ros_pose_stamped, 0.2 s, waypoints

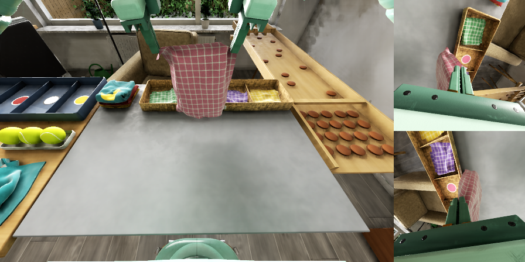R 606 -102 1073, 31 10 -95, -95 3 -31, 2. L 607 111 1072, 31 -9 -95, 95 3 31, 2. Base. Head 0 52. Camera 216 0 1205, 62 0 -78, 0 -100 0
right_pose: {position: {x: 0.6058, y: -0.1023, z: 1.0731}, orientation: {x: -0.692, y: 0.703, z: -0.074, w: 0.147}}
right_gripper: {position: 0.0023}
left_pose: {position: {x: 0.6069, y: 0.1114, z: 1.0719}, orientation: {x: 0.693, y: 0.702, z: 0.076, w: 0.146}}
left_gripper: {position: 0.0016}
base: {forward: 0.0000, left: 0.0000, turn_left: 0.000}
head: {pan: -0.002, tilt: 0.901}

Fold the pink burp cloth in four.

right_pose: {position: {x: 0.6081, y: -0.1051, z: 1.0707}, orientation: {x: -0.690, y: 0.699, z: -0.092, w: 0.165}}
right_gripper: {position: 0.0050}
left_pose: {position: {x: 0.6080, y: 0.1142, z: 1.0711}, orientation: {x: 0.687, y: 0.702, z: 0.093, w: 0.162}}
left_gripper: {position: 0.0027}
base: {forward: 0.0001, left: -0.0002, turn_left: 0.000}
head: {pan: -0.003, tilt: 0.900}
